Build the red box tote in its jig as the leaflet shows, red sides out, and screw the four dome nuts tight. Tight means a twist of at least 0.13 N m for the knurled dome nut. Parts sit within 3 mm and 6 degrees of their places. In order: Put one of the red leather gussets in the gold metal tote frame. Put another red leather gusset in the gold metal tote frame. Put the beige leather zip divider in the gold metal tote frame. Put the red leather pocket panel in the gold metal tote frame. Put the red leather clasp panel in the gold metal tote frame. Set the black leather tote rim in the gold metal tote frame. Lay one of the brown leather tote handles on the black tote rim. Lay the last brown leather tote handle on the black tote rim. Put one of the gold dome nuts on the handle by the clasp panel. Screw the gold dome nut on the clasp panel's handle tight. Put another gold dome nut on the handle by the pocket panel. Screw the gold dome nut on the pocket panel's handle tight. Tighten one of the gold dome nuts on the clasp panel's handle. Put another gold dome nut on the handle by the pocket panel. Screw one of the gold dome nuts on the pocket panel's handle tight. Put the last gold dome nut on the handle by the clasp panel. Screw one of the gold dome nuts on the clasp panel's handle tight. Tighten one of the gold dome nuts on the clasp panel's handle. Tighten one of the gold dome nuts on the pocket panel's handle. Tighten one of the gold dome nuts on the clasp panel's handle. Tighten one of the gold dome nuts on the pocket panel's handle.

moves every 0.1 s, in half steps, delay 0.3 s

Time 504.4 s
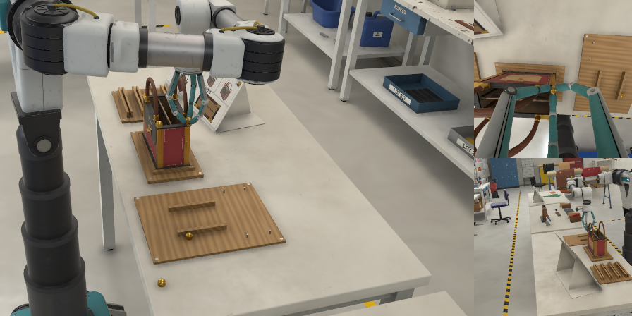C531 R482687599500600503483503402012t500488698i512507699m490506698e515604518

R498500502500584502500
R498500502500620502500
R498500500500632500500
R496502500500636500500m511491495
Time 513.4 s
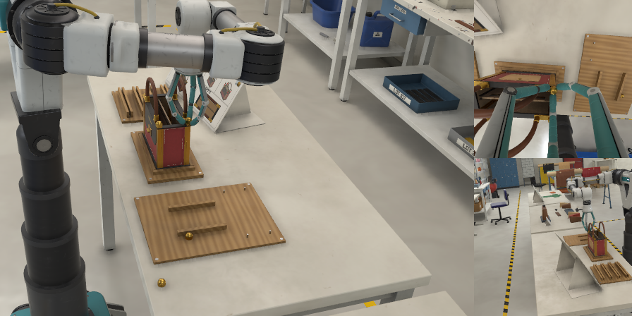C531 R482688599500600503484503401015t500487699i513508700m489507699e515604518

Rt500507498
hold
R496498502500524500500
R498498502500566500500
R498498500500604500500
R496498500500628500500e500504496
R496498500500636500500
R496498500500640500500t500508497i486495495m510491495
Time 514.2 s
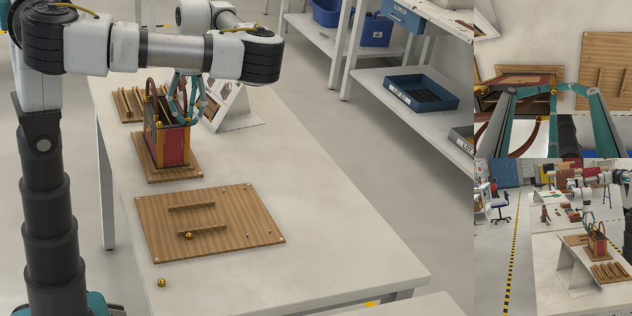C531 R482688598500600503473503404013t500488699i512507699m489507699e515605518

R496498500500616500500t500504499i493498498m505496498
R496498500500576500500t500501500i500501500m499500500
Rt500499500i501501500m499501500
R496498502500514500500t500499500i501501500m498501500
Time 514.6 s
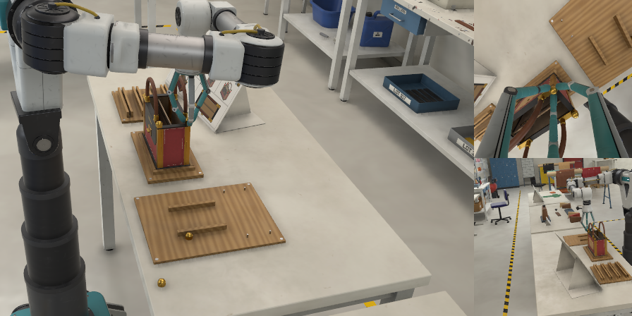C531 R482688596502600503416503446013t500488699i513505699m490507699e515606517

R496498502500482500500t500498500i501501500m498501500
R498498502500436500500t500497500i502502500m497502500
R498498500498394500500t500495500i504503500m495502500
R498498500498370498500t500495500i502503500
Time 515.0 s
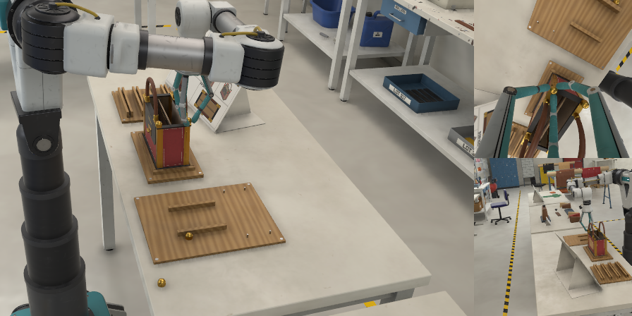C531 R481688596503600502403503477017t500486699i515506700m488508699e515607517

R496498500500362498500
R496498502500358500500
R496498500500382500500t500505500i495498499m503498500e502488496
R498498500500424500500t500505500
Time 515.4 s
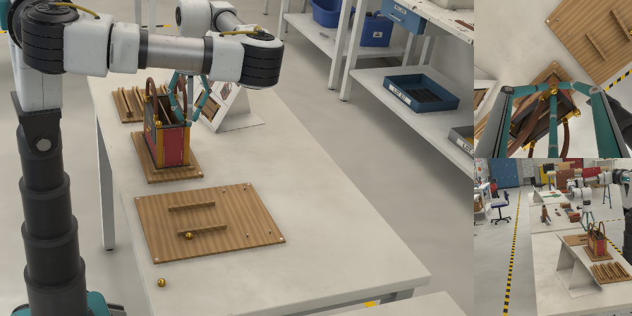C531 R482688597501600502423503436026t500481699i518509700m484510699e515606518

Ri495497500m503498500
Rt500504500i497498500m503498500
Rt500501500i500499500m500499500
Rt500504499i495497498m505497499
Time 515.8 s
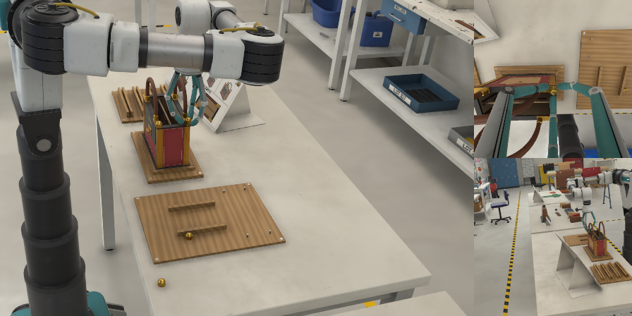C531 R482688599500600503480503402021t500484699i514508699m485509699e515604518

R496498502500502500500t500507497i490494496m510494496
Rt500505498i493496497m507496497
Rt500505498i491495497m508496497
Ri490495496m508496497
R496498502500506500500
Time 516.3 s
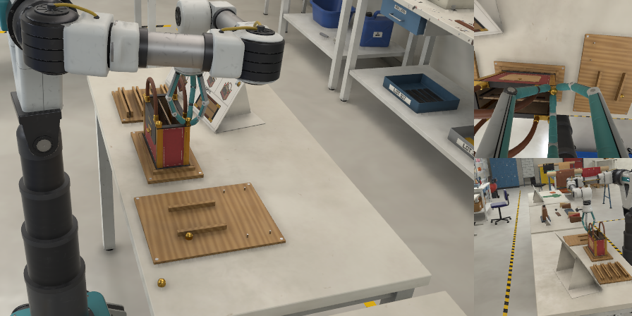C531 R482688599500600503484503401014t500488699i512507699m488507699e515604518

R496498502500542500500m508495497
R498498500500584500500
R498498500500620500500
R496496500500634500500
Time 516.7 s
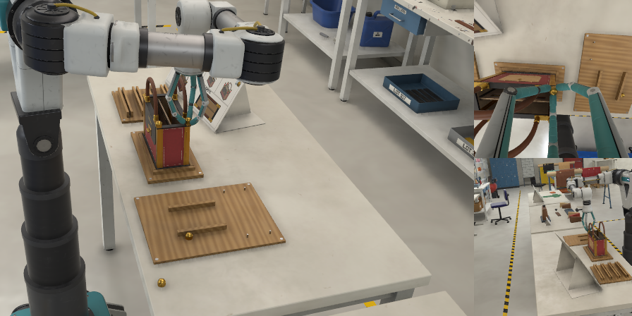C531 R482688599500600503482503402013t500488698i512507699m489507699e515604518

R496496502500638500500t500506498i489496496m509494496
R496496502500632500500t500505498i491497497m507495497e500504498
R496498502500598500500t500502499i497499499m502499499
Rt500499500i500501500m499501500
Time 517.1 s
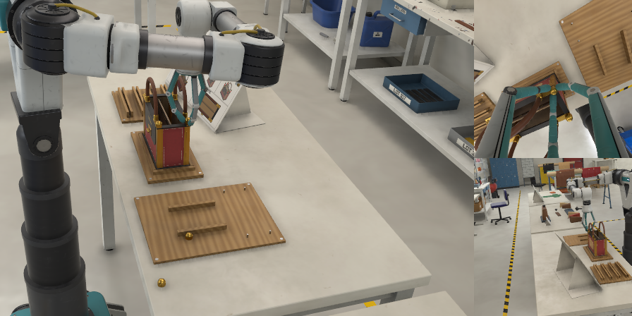C531 R482688597501600503428503431013t500488698i512506699m489507698e515606517

R496496502500522500500t500499500i501501500m498501500
R496496500500500500500t500498500i501501500m497501500
R496498500500458500500t500498500i501501500m497501500
R496498500500414500500t500497500i502502499m497501500
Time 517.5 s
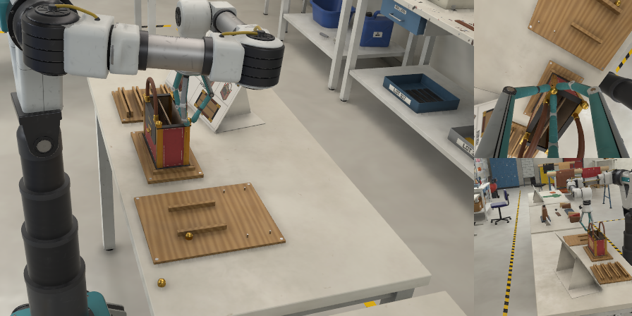C531 R481688596502600502403503475016t500487698i514506699m488508698e515606517

R498498500500380498500m498501500
R498498502500364498500t500497500i501502500
R498498502500360498500t500497501i501501501m498501501
R496500502500366500500t500500501i500501501m500500501
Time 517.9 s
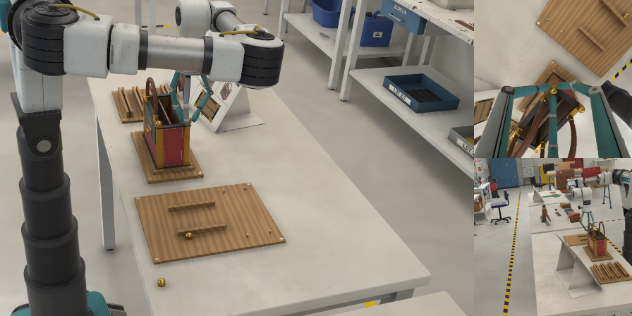C531 R481688596502600503412503452021t500484698i516508699m485509698e515606517

R496498502500402500500t500502501i497499501m502499501
Rt500504500m504498500
R498498500t500504500i496498500m504498500
Rt500500501i499500500m501500500
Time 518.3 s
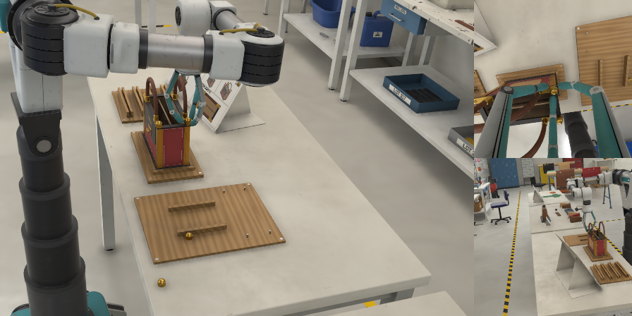C531 R482688598500600503469503405025t500482699i517510699m484509699e515605518

Rt500504499i494497498m505497498
Rt500508497i489494496m510494496
Rt500512495i485491494m515491494
hold
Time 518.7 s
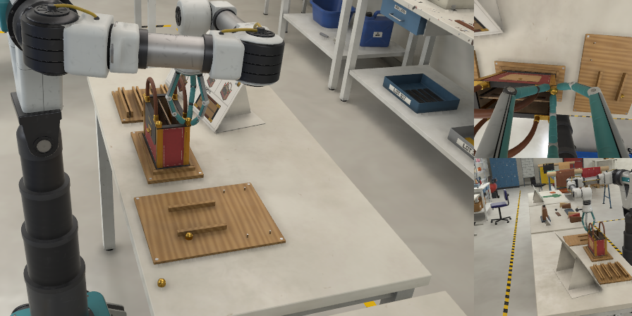C531 R482688599499600503484503401018t500485700i514508700m487508699e515605518

hold
R496498502500544500500t500508497e500496498
R496498502500588500500i486492494
R496498502500624500500
R496498500500636500500
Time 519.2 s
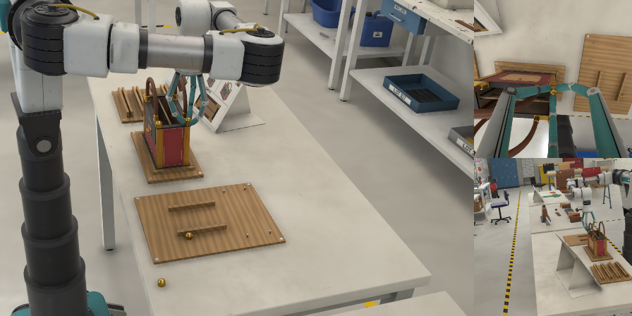C531 R482688599499600503484503401013t500489698i512507699m489507699e515605517

R496498500500638500500i484495495m512490495
R496498500500632500500t500506498i487497496m509493496
R496498500498596500500t500502500i496499499m503498499
R496498502498556500500t500500499i500501500m500501500
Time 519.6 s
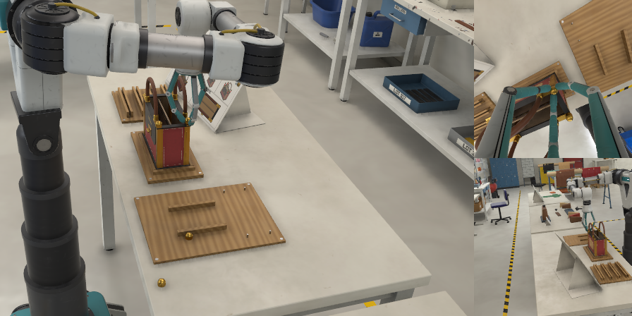C531 R482688597501600503428503431012t500489698i513504699m490507698e515605518

Rt500499500i501501500m499501500
R496498502500500500500i501502500m498501500
R496498500500458500500t500498500i501502500m497501500
R498498500500414500500t500498500i502502500m497502500e502488496
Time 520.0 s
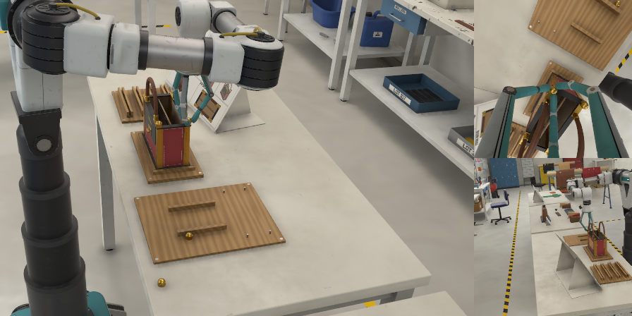C531 R481688596502600501403503475015t500487698i515505699m489508699e515607518

R498498500500380500500t500498500
R498496500500364500500m498501500
R498496500500360500500t500497500i501502500m498500500
R498498502500366500500t500499501i497501500m500498501
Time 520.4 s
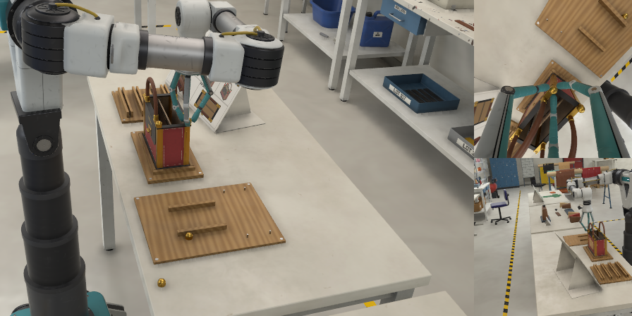C531 R481688596502600502412503452021t500484698i517507699m486510699e515607518

R498498502500402500500t500502501i495500500m502497501
Rt500502501i496499500
R496498500t500504500i496498500m504498500
Rt500502500m504498499
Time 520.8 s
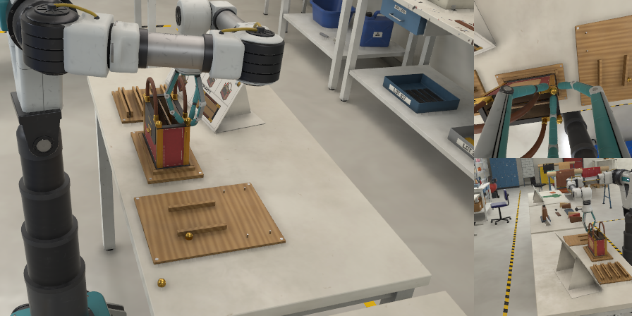C531 R482688598500600503469502405023t500482699i516509699m485509699e515605518

Rt500506498i492495497m508495497
Rt500509497i487493495m513493495
Rt500508497
Rm513494495
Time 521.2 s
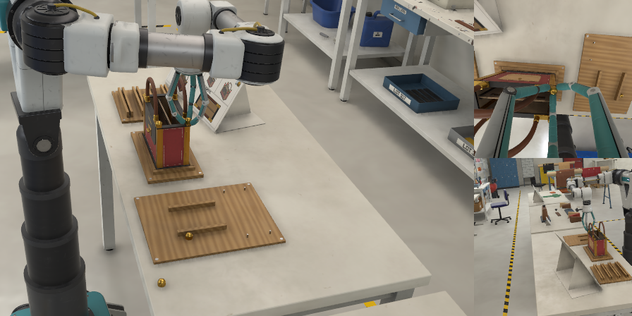C531 R482688599499600503484502401014t500487699i513507699m488506699e515604518

Ri487494495
Rm513493495
R498498502502524498500
R498498502502566498500
R498498502500606500500e501502492
R498498502500628500500
R496498502500636500500
R496498502500638500500i485494494m514493494
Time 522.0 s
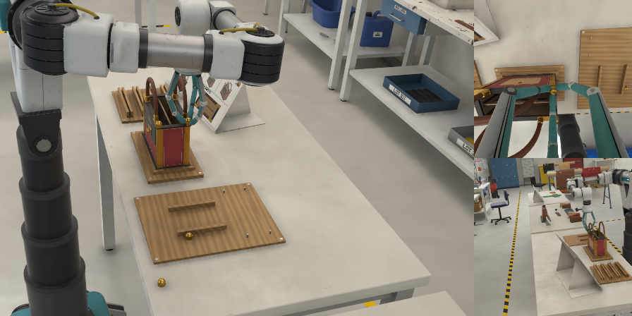C531 R482688598501600503466503406013t500489698i512506699m489506699e515605518

R496498500500616500500t500503499i492497498m507496498
R496498500500576500500t500501500i499500500m499500500
R496498502500538500500t500499500i500501500m498501500
R496498502t500499500i501501500m498501500
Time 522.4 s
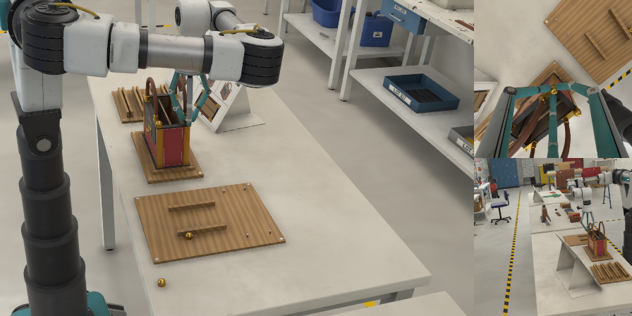C531 R482688596502600502411503454012t500488698i513506699m490506699e515606518

R496498502500480500500t500498500i501502500m498501500
R496498500500436500500t500498499i501502499m497501500
R498498500500394500500t500497499i502502499m497502500
R498498500500370500500t500498500
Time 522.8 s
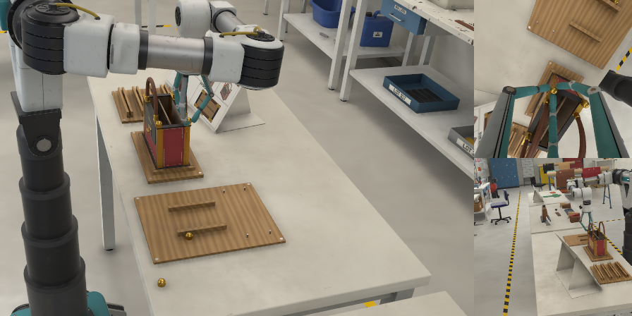C531 R481688596502600502403503477017t500486698i515507699m488507699e515607518

R498498500500362498500t500497501i501501500m497502500
R496498500500358498500t500497502i501501501e502486498
R496498500500382498500t500502501i497499501m503498500
R496498502500424500500m503498501
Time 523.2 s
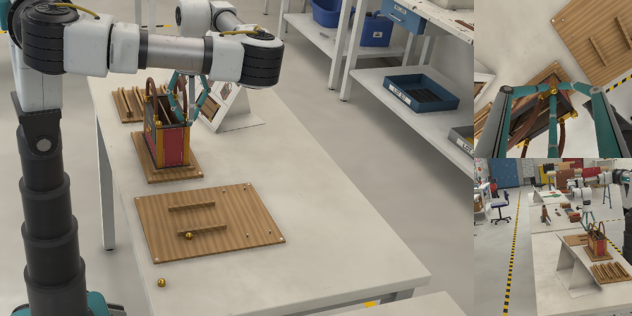C531 R482688597501600503429503429023t500483698i517509699m485509699e515606518

Rt500505500i496498500
R498498500500490500500t500504500i496498500m504498500
Rt500504499i494497498m506497498
Rt500507497i489494496m511494496
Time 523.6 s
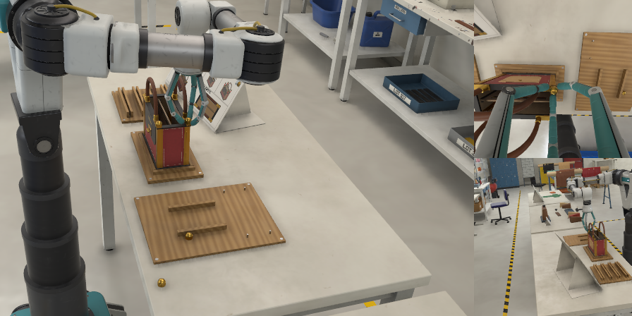C531 R482688599500600503482503402020t500484699i515508700m486508700e515604518

Rt500507497i489494496
hold
Ri490494496m510494496
hold
R498498502500508500500t500507498i489493496
R498498502500544500500m511494496
R498496502500586500500
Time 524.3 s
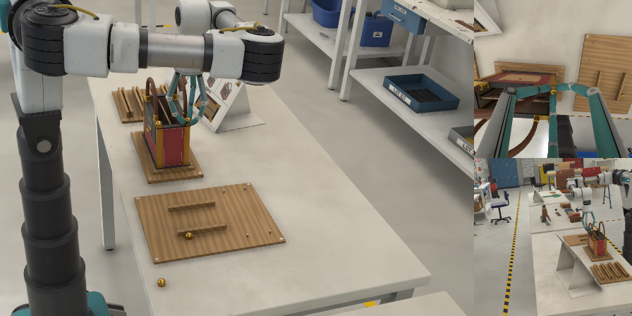C531 R482688599500600503484503401013t500488698i512507699m489506699e515604518

R498496500500618500500t500508497m511493495
R498498500500634500500i487495495m511491495
R496498500500638500500i486496495
R496498500500632500500t500506498i489497496m509493496e500504496
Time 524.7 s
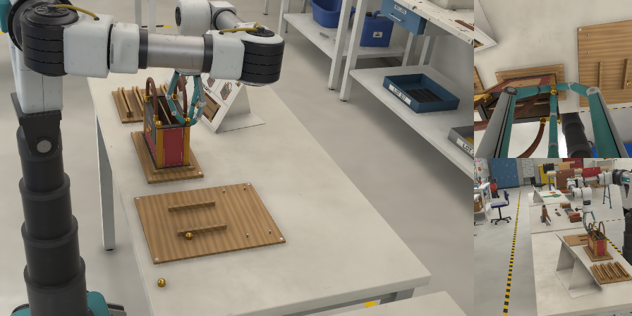C531 R482688598500600503458503409013t500488698i513505699m489508699e515605518

R496496500500596500500t500502500i496499499m503498499
R496496502500556500500t500499500i501500500m500501500
R496498502t500499500i501501500m499501500
R496498502500500500500t500498500i501501500m498501500
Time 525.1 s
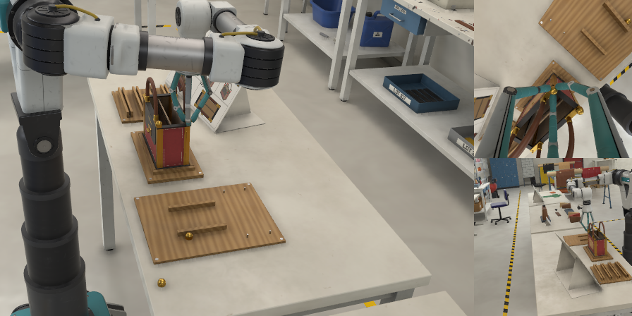C531 R481688596502600502408503462013t500488698i513505699m489507699e515606517

R496498502500458500500t500498500i501502500m497502500
R496498500500414500500t500496500i503502500m496502500
R498498500500380500500t500498500
R498498500500364498500t500498500i502502500m498501500
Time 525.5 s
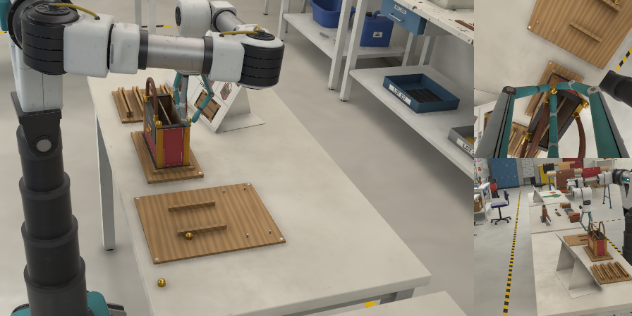C531 R481688596502600502403503475018t500486699i515506699m488508699e515606517

R498498500500360498500t500498500i500502500m498500500
R496500500500366498500t500501501i497501500m501498500
R496500502500402500500t500503501i495499500m503497500
hold
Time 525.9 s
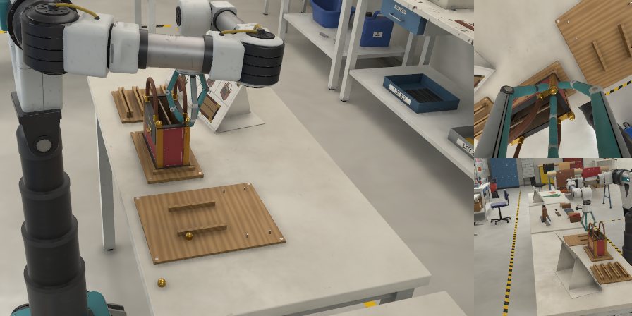C531 R482688597501600503437503423024t500483699i518508699m484510699e515605517

Rt500504500i496498500m504498500
R496498500t500502500m501500500
Rt500506498i493496497m506497498
Rt500509496i488493495m512494495
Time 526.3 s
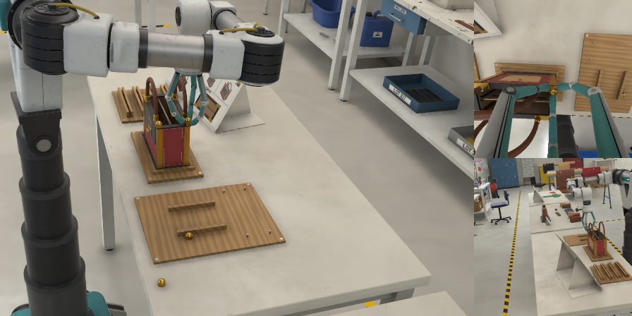C531 R482688599500600503483503401018t500485700i514508699m486507699e515605518

Rt500507497i489494496m510495496
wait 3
R498498500500544500500
R498498500500588500500e500498498
R498498500500622500500
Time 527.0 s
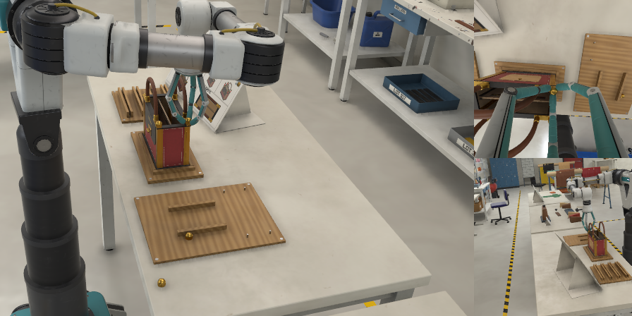C531 R482688599499600503484503401013t500489698i512507699m489506698e515605518

R496496500500634500500
R496496500500638500500i488496496m509494497
R496496502500632500500t500505499i490497497m507496498
R496498502500598500500t500502499i497499499m502499499
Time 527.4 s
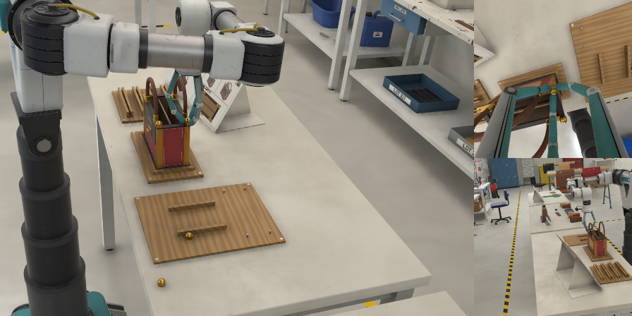C531 R482688597501600503442503418013t500489698i513506699m489507698e515605517

R496498502500556500500t500499500i501500500m500501500
Rt500499500i501501500m499501500
R496498502498500500500t500498500i501501500m498501500
R496498500498458500500t500498500i501502500m497501500
